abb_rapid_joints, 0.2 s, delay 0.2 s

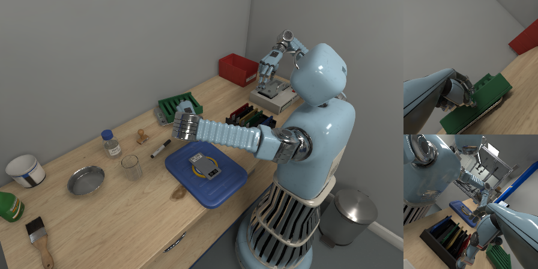R joints 44 71 -2 95 134 -101 -56, 401 -227 1115, -2 14 -99, -17 97 14, 108, tips 16 23 127, 26 156 127, 7 155 127, -9 63 71, -21 60 63. L joints 98 64 -120 106 147 42 -37, 663 114 964, 46 -19 -87, -80 34 -50, 3, tips 16 -77 126, 25 -98 127, 6 -96 127, -10 -64 58, -22 -62 51. Torso joints 365. Camera -133 725 1736, 54 -49 -69, -69 -72 -2
T_ROB_R: MoveAbsJ [43.5,70.6,-1.9,94.7,134.1,-100.8,-56.1], vmax, fine, tool0;
T_ROB_R: g_MoveTo 108.0;
T_ROB_R: Set_thumb [15.9,22.8,126.6];
T_ROB_R: Set_index [25.6,155.5,127.4];
T_ROB_R: Set_middle [7.2,154.9,127.4];
T_ROB_R: Set_ring [-9.2,63.0,71.1];
T_ROB_R: Set_little [-20.8,60.5,62.7];
T_ROB_L: MoveAbsJ [98.0,63.8,-120.3,105.9,146.8,41.9,-37.2], vmax, fine, tool0;
T_ROB_L: g_MoveTo 3.4;
T_ROB_L: Set_thumb [16.4,-77.2,126.1];
T_ROB_L: Set_index [24.8,-97.9,127.0];
T_ROB_L: Set_middle [5.9,-96.3,126.6];
T_ROB_L: Set_ring [-10.1,-64.2,58.0];
T_ROB_L: Set_little [-21.9,-62.3,50.9];
Set_torso [364.9];

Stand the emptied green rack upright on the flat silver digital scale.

T_ROB_R: Set_thumb [16.1,21.9,126.5];
T_ROB_R: Set_index [26.0,154.9,127.3];
T_ROB_R: Set_middle [6.8,154.5,127.5];
T_ROB_R: Set_ring [-9.3,63.1,70.7];
T_ROB_R: Set_little [-20.3,60.6,62.8];
T_ROB_L: MoveAbsJ [97.9,63.7,-120.2,105.7,146.8,41.8,-37.1], vmax, fine, tool0;
T_ROB_L: g_MoveTo 7.9;
T_ROB_L: Set_thumb [16.3,-73.5,126.3];
T_ROB_L: Set_index [24.8,-101.1,127.2];
T_ROB_L: Set_middle [6.1,-99.4,126.9];
T_ROB_L: Set_ring [-10.3,-64.2,58.3];
T_ROB_L: Set_little [-21.2,-62.2,50.6];
